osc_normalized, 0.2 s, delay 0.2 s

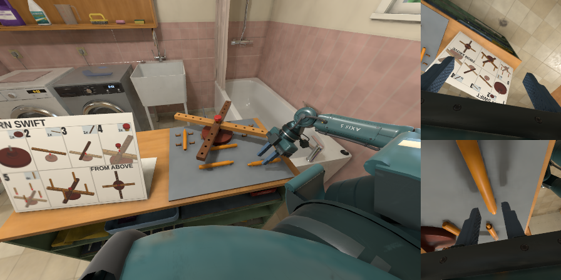R 315 -404 52, 16 48 -86, -95 32 0, 34. L 354 221 491, 0 0 -100, 0 100 0, 110. Base. Head -29 43. Camera 101 -40 495, 63 -36 -69, -49 -87 0

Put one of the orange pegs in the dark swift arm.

[0.000, 0.001, -0.030, 0.006, -0.002, 0.006, 0.38, 0.000, 0.000, 0.000, 0.000, 0.000, 0.000, -1.00, 0.000, 0.000, 0.000, 0.000, 0.000]
